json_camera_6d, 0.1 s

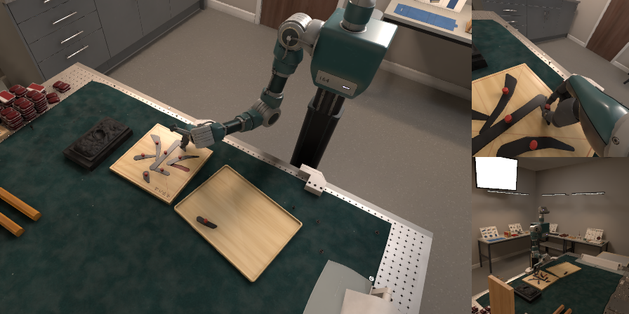R -218 -57 1269, -46 53 71, 1 -80 60, 4, tips 15 33 125, 16 59 126, 6 44 68, -10 41 60, -21 40 55. Base. Camera 1811, 7 -62 -78
{"arm": {"position": [-0.218, -0.057, 1.269], "rotation": [-0.886, -0.287, -0.365, 0.013, -0.801, 0.598], "gripper": 0.004, "thumb": [0.015, 0.033, 0.125], "index": [0.016, 0.059, 0.126], "middle": [0.006, 0.044, 0.068], "ring": [-0.010, 0.041, 0.060], "little": [-0.021, 0.040, 0.055]}, "base": [0.000, 0.000, 0.000]}

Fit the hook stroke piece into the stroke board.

{"arm": {"position": [-0.216, -0.058, 1.267], "rotation": [-0.886, -0.287, -0.365, 0.013, -0.801, 0.598], "gripper": 0.007, "thumb": [0.015, 0.030, 0.125], "index": [0.016, 0.060, 0.126], "middle": [0.006, 0.044, 0.068], "ring": [-0.010, 0.041, 0.060], "little": [-0.021, 0.040, 0.055]}, "base": [0.000, 0.000, 0.000]}
